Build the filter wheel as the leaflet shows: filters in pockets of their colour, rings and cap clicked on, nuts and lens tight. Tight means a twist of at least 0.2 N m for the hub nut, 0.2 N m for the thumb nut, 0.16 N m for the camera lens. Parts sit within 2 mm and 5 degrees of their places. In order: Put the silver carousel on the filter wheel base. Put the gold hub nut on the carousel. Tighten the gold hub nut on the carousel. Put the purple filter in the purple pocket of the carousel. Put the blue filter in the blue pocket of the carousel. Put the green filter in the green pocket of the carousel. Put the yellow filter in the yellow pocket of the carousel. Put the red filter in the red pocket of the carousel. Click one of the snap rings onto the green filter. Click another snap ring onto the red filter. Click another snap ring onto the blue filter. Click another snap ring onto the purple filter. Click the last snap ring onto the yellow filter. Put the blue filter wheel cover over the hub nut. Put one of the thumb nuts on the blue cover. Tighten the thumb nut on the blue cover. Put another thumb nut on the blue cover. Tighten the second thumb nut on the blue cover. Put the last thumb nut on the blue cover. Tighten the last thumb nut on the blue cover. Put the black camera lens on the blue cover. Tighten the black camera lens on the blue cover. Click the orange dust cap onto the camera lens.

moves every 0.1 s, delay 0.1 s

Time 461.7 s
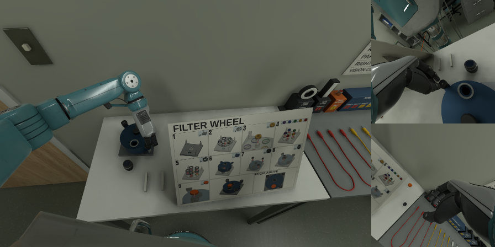C552 R627570312500600500479500598034t515522625i524572625m506571625e626567235 L467634331500600500444500583003t515462624i523444626m506444626e411573302 E510552

L496500498500490500500t500515500i500486500m500486500
L495500498500488500500t500513500i500487500m500487500
L495500499500490500500t500509500
L497500499500494500500
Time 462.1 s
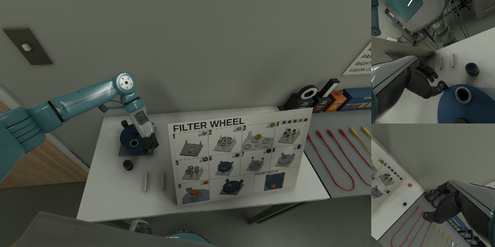C552 R627570312500600500479500598034t515522625i524572625m506571625e626567235 L465634331500600500434500575028t515475625i523432626m506431626e407574299 E510552

L498503500500497500500
L500506500
L500509500
L500510500
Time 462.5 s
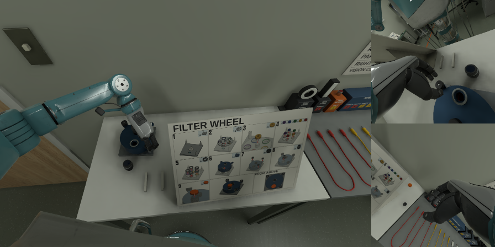C552 R627570312500600500479500598034t515522625i524572625m506571625e626567235 L464635331500600500429500571036t515479625i523428626m506428626e405574298 E510552

L500509500
L500507500
hold
hold
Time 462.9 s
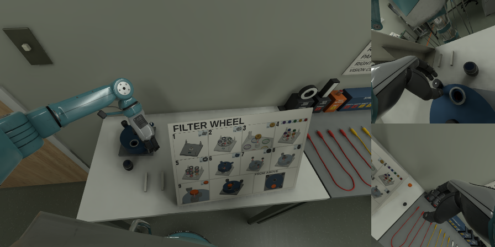C552 R626570312500600500479500598034t515522625i524572625m506571625e626567235 L464638331500600500429500571036t515479625i523428626m506428626e406576298 E510552

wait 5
L500500501t500493500i500507500m500506500
Lt500487500i500512500m500512500
Lt500487500i500513500m500513500
Lt501496499i500502499m500502499
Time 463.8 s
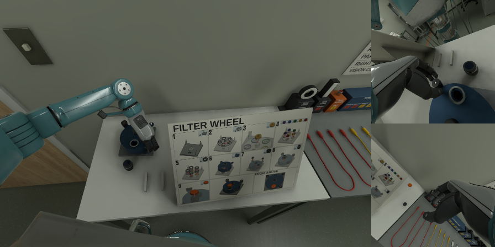C552 R627570312500600500479500598034t515522625i524572625m506571625e626567235 L464639331500600500429500571026t515474625i523433626m506433626e406576298 E510552

Lt501494498i500503498m500501498
Lt502490496i499504497m500502497
Lt501490497
Li499506499m500504499
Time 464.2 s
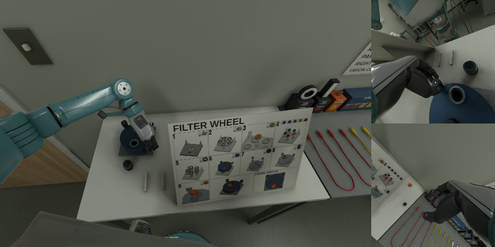C552 R627570312500600500479500598034t515522625i524572625m506571625e626567235 L464639331500600500429500571019t515470624i524436625m506436625e406576298 E510552

Lt501491498
hold
hold
L501499500
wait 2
Lt502486496i499507498m500505498
Lt503476492i498512496m500510496
Lt505467486i497517494m499514494
L501499499t505467485i497517493
Lt505466485i497518493m499515493
Li497519493
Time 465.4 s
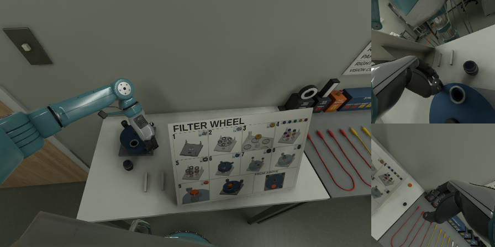C552 R627570312500600500479500598034t515522625i524572625m506571625e626567235 L464639331500600500429500571015t514468624i524437625m505439625e407576298 E510552

Li497518493m500513494
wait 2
L501499499500503500500
L501499499500507500500
L501499500500508500500
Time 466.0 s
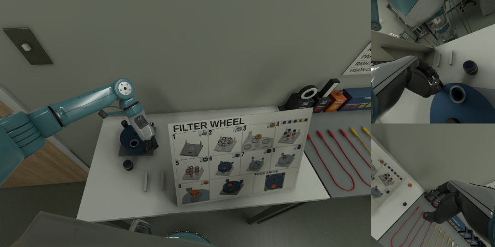C552 R627570312500600500479500598034t515522625i524572625m506571625e626567235 L464639331500600500432500573015t515469624i525438625m505439624e407576298 E510552

L500499500500508500500
L500499500500508500500
L500499500500508500500
L500499499499508500500
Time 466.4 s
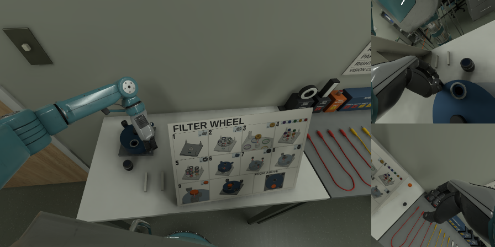C552 R626570312500600500479500598034t515522625i524572625m506571625e626567235 L464639331500600500441500580015t517468624i525438625m505440624e410575300 E510552

L500499499499509500500
L500499499500509500500
L500499499500508500500
L500499500500508500500t500467485i496519493
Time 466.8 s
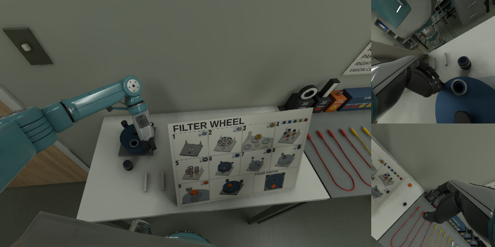C552 R626570312500600500479500598034t515522625i524572625m506571625e626567235 L464639331500600500451500587015t519468624i525437625m505440624e413575301 E510552

L501499500500508500500
L501499500500508500500
L500499500500509500500
L500499499500509500500t497467485m500511495
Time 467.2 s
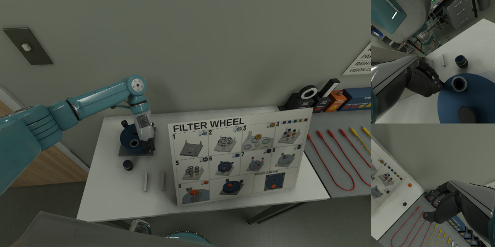C552 R627570312500600500479500598034t515522625i524572625m506571625e626567235 L465639331500600500461501592014t520468624i524437626m505440624e416575303 E510552

L500499499500508500500
L501499499500508500500
L501499499500508500500
L501499500500506500500t494467485i497520492m501510496
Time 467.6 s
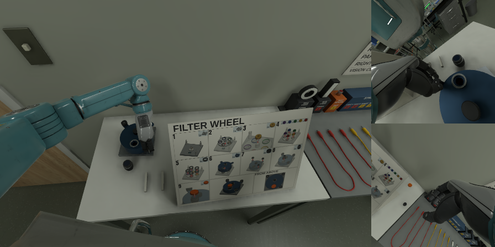C552 R627570312500600500479500598034t515522625i524572625m506571625e626567235 L465639331500600499472501596014t521468624i524437626m505441624e418574304 E510552

hold
hold
L500500500500500500500t492468485
hold
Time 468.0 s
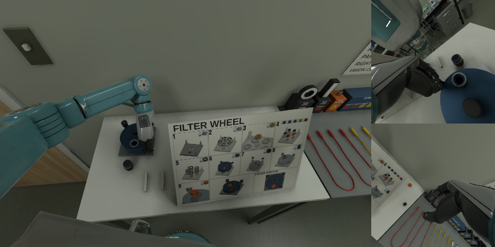C552 R627570312500600500479500598034t515522625i524572625m506571625e626567235 L465639331500600499475501597014t521468624i525436626m506441625e419574304 E510552

hold
Lt491467484m500509495
hold
L500500499500500500500t496479492i497514495m500506497
L499500499501498500500t498495499i499503499m500502500
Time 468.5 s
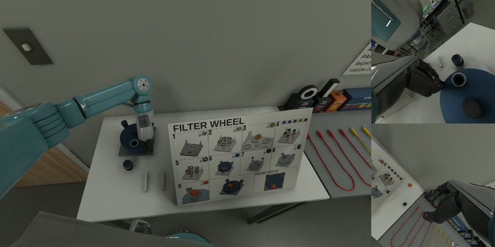C552 R627570312500600500479500598034t515522625i524572625m506571625e626567235 L465639331500600499474501597014t521467624i525436626m506440624e419574304 E510552

L499499498501495500500t500501500i500499500m500499500
L499500498500494500500t500501500i500499500
L499500499500495500500t499501500i500498500m500498500
L499500500500497500500t500501499i500497500m500497500
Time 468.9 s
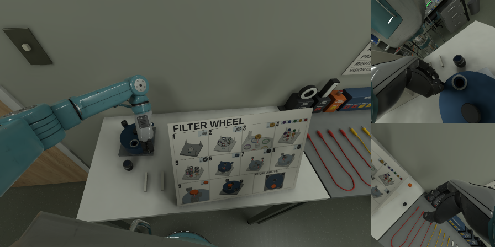C552 R627570312500600500479500598034t515522625i524572625m506571625e626567235 L465639331500600500467500595019t521471625i524435626m505439625e417575303 E510552

Lt498505499i500494500m500493500
L500500500t496506500i500497500m501492500
Lt495504500
Lm501498501
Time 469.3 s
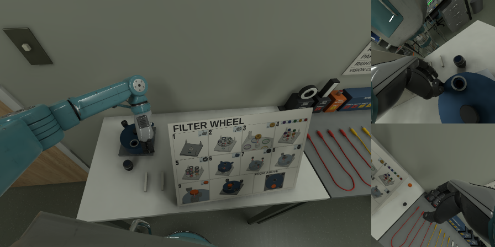C552 R627570312500600500479500598034t515522625i524572625m506571625e626567235 L464639331500600500466500594029t519475624i524431626m506432625e416575303 E510552

hold
Lt499499500i499500500m500501500
hold
L500501500
Lt499500500
hold
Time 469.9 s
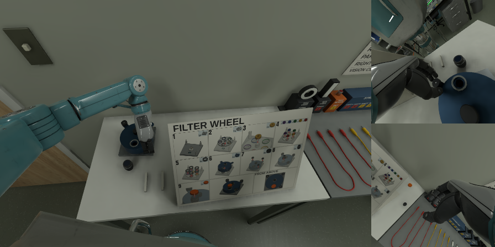C552 R627570312500600500479500598034t515522625i524572625m506571625e626567235 L464639331500600500466500594029t516475624i523431626m506431625e416575303 E510552

hold
Le500495503
Le498488506
Le498485508
Le498484508
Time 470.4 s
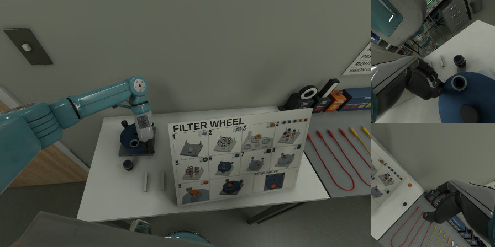C552 R627570312500600500480500598034t515522625i524572625m506571625e626567235 L465639331500600500466500594029t515475624i523431626m506431625e416573304 E510552

Le499484508
Le500485507
hold
hold
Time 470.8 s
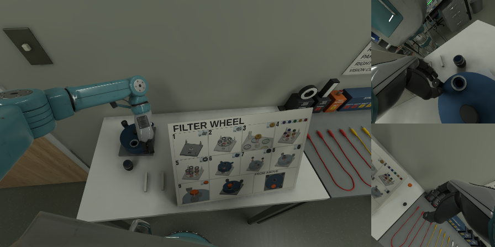C552 R626570312500600500479500598034t515522625i524572625m506571625e626567235 L464639331500600500466500594029t515475624i523431626m506431625e416566307 E510552

hold
L500492500t500505500i500496500m500495500
L501485501500499500500t500506500i500494500m500493500
L503479502500495500500m500494500
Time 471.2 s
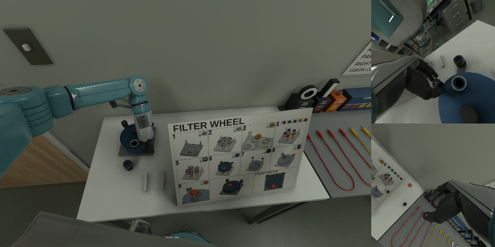C552 R627570312500600500479500598034t515522625i524572625m506571625e626567235 L464638331500600500466500594030t515476624i523430626m506431625e415565307 E510552

L506479502500489500500e492489502
L512484505500480500500
L517491506500473500500
L517495506500473500500
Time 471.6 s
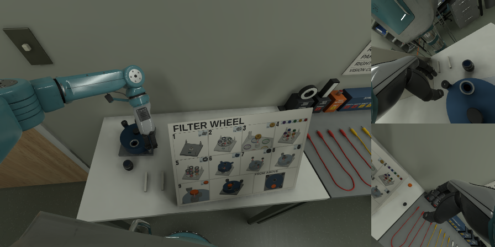C552 R626570312500600500479500598034t515522625i524572625m506571625e626567235 L467630332500600500451500587041t515481624i523425626m506425625e412561308 E510552

L514496505500477500500
L509497504500484500500
L506498502500491499500
L503500501500496499500
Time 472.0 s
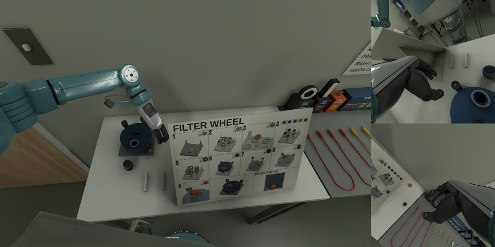C552 R627570312500600500479500598034t515522625i524572625m506571625e626567235 L473628334499600500425499566041t515481624i523425626m506425625e409561306 E510552

hold
hold
L500500500500500500500
hold
B503497494
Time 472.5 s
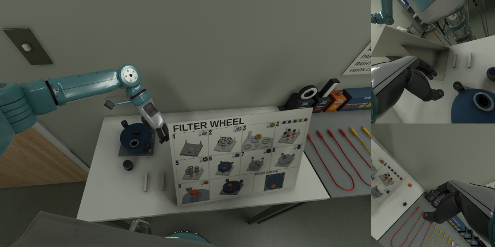C552 R627570312500600500479500598034t515522625i524572625m506571625e626567235 L474628334500600500422500563041t515481624i523425626m506425625e408562306 E510552

B508491482
L501500501 B513485470
B517479459
B521474449
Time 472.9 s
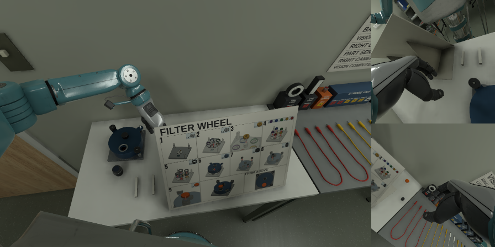C552 R627570312500600500480500598034t515522625i524572625m506571625e624567237 L474628334500600500422500563041t515481624i523425626m506425625e406562304 E510552

B525470440
B527467434
B529464429
B530462426
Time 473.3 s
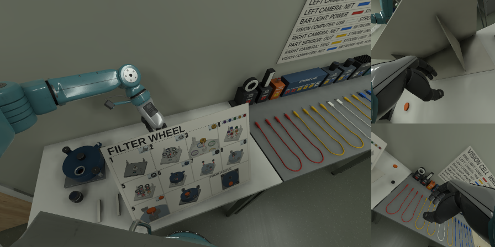C552 R627570312500600500480500598034t515522625i524572625m506571625e623567237 L474628334500600500422500563041t515481624i523425626m506425625e404562302 E510552

B530462426
B529463428
B527465432
B525469438
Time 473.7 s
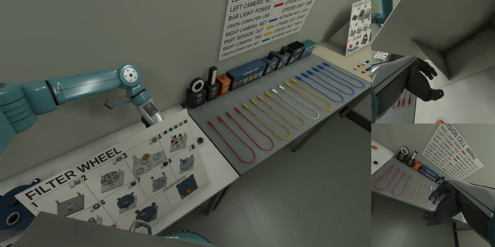C552 R626570312500600500479500598034t515522625i524572625m506571625e623567237 L474628334500600500422500563041t515481624i523425626m506425625e404562302 E510552

B522473446
B519477455
B515483465
B510489477
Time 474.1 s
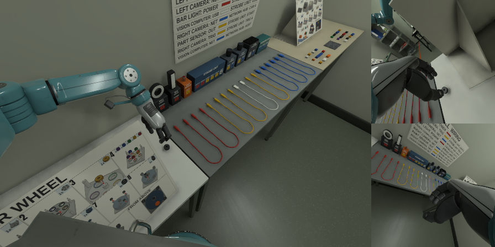C552 R626570312500600500479500598034t515522625i524572625m506571625e624567236 L474628334500600500422500563041t515481624i523425626m506425625e406562304 E510552

B504495489
hold
hold
hold
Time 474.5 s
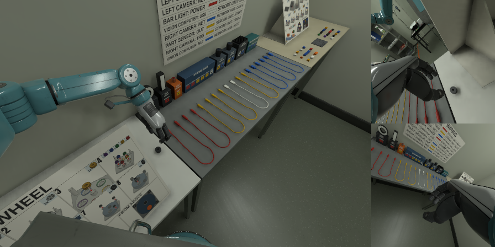C552 R627570312500600500479500598034t515522625i524572625m506571625e626567235 L474628334500600500422500563041t515481624i523425626m506425625e408562306 E510552

hold
hold
hold
L498510499500496500500t500499500i500502500m500501500
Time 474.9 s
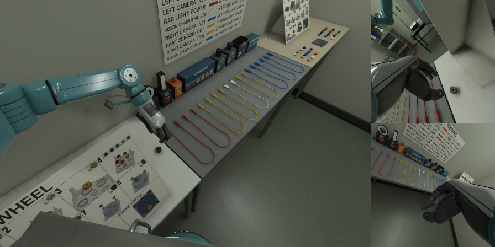C552 R626570312500600500479500598034t515522625i524572625m506571625e626567235 L474628334500600500422500563041t515481624i523425626m506425625e408562306 E510552

L498521499500491500500t500497500
L497528498500488500500t501488498i500507499m500505499
L496529498500487500500t500498500i500502500m500501500
L496524499500490500500t501490498i500506499m500505499
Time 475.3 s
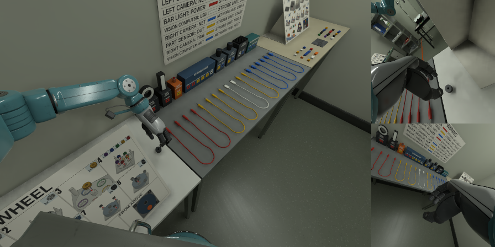C552 R627570312500600500479500598034t515522625i524572625m506571625e626567235 L473637334500600500415500552032t516475623i523429625m506427625e407565304 E510552

L498515500500494500500t499505501i500498500m500500501
L500506500501497500500
hold
L500500499
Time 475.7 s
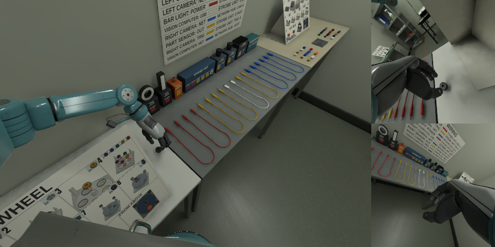C552 R627570312500600500479500598034t515522625i524572625m506571625e626567235 L472642334500600500411500545034t515477624i524429625m506428625e406568302 E510552

hold
L499501500
L499505500
L500509500
L500513500
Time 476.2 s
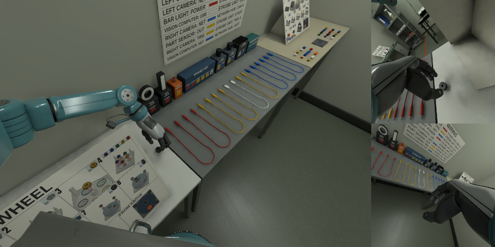C552 R627570312500600500479500598034t515522625i524572625m506571625e626567235 L472643334500600500411500545035t515478624i524428625m506428626e405569301 E510552

L500516499
L500515500
L500513500
L500509500e504501501
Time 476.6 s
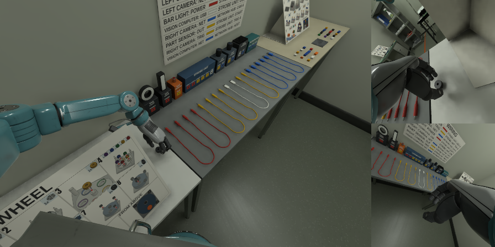C552 R627570312500600500479500598034t515522625i524572625m506571625e626567235 L472649333500600500411500545036t515478624i524428625m506428626e408572301 E510552

L500505500
L500502500
L500501500
hold
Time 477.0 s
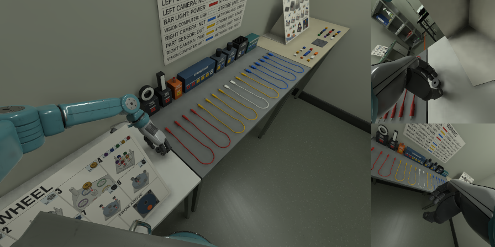C552 R627570312500600500479500598034t515522625i524572625m506571625e626568235 L472652333500600500411500545036t515478624i524428625m506428626e409573301 E510552

hold
hold
hold
L499500500
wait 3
Lt500495500i500504500m500506500
hold
Lt500495500i500504500
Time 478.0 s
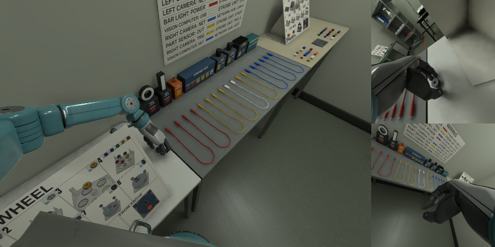C552 R627570312500600500479500598034t515522625i524572625m506571625e626568235 L472652334500600500411500545032t515477624i524430625m506430626e409573301 E510552

Lt500496500i500504500m500506500
Lt500496500i500504500m500506500
Li500504500m500506500
Lt500501500i500504500m500501499
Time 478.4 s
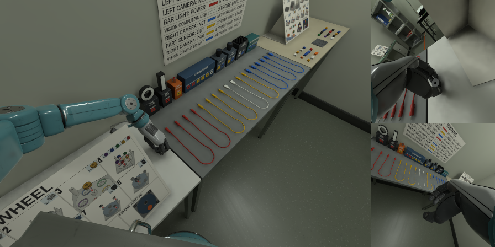C552 R627570312500600500479500598034t515522625i524572625m506571625e626568235 L472652334500600500411500545021t515472624i524435625m506437626e409573301 E510552

Li500504500
Li500504500m500500499
Li500505500
Lt500496500i500501500m500501500
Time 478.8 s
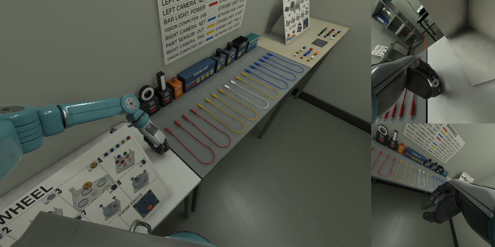C552 R627570312500600500479500598034t515522625i524572625m506571625e626568235 L472652334500600500411500545021t515474624i524438625m506437625e409573301 E510552

Lt501491498i500502499m500503499
hold
Lt501492498i499503499
L500496500t501492498i499505498m500504498
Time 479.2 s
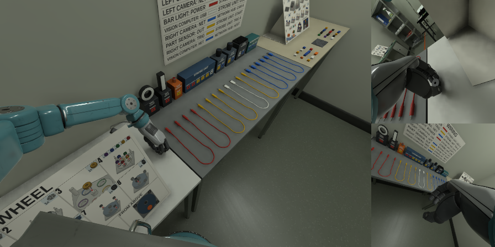C552 R627570312500600500479500598034t515522625i524572625m506571625e626568235 L472652334500600500411500545018t515471624i524438625m506438625e409573301 E510552

L500490500t501491498m500505498
L500480502500498500500
L499471504499494500500t501490498i499506499
L497464509499488500500
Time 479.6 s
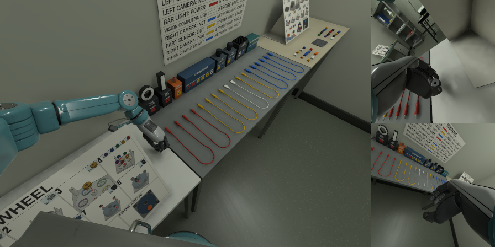C552 R627570312500600500479500598034t515522625i524572625m506571625e626568235 L472646334500600500410500543018t515471624i524439625m507438625e407570301 E510552

L495461516500480500500
L495463518500477499500
L496468516500479499500t501488497i499506498m499505499e484481497
L496476513500484500500t501486496i499507497m499506498
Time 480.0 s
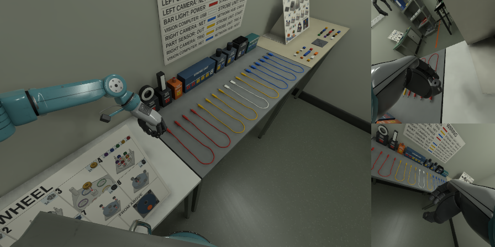C552 R627570312500600500479500598034t515522625i524572625m506571625e626568235 L470630340500600500401500516017t515471624i524439626m507438625e399563300 E510552

L497484509500490500500t501488497i499506498
L499491504500494499500t501490497i499505498m500505498
hold
hold
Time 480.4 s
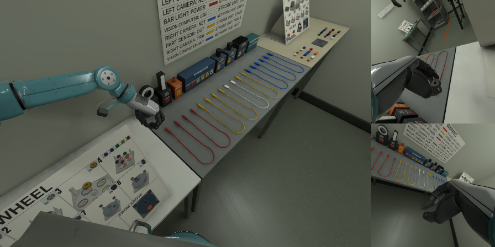C552 R626570312500600500479500598034t515522625i524572625m506571625e626567235 L469624343501600500400501502017t515471624i524439625m506439625e395558299 E510552

hold
B498502503
B494506512
B489511524
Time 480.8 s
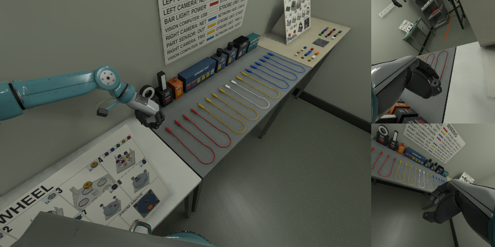C552 R626570312500600500479500598034t515522625i524572625m506571625e626567235 L469624343501600500400501502017t515471624i524439625m506439625e395558299 E510552

B483517536
B477523547
B473527557
B469530564
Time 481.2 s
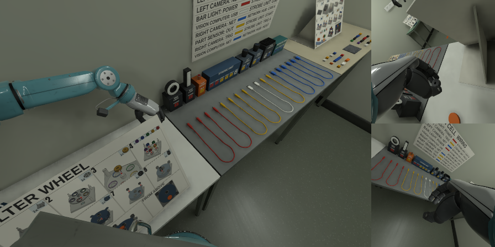C552 R626570312500600500479500598034t515522625i524572625m506571625e628567233 L469624343501600500400501502017t515471624i524439625m506439625e399558302 E510552

B466532569
B464533572
B464533574
B465533573
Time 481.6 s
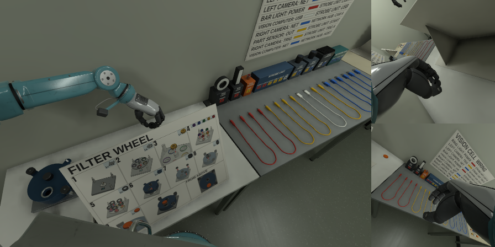C552 R627570312500600500479500598034t515522625i524572625m506571625e629567233 L469624343501600500400501502017t515471624i524439625m506439625e400558303 E510552

B466532569
B469529563
L501500500500500501500 B473525556
B478522547
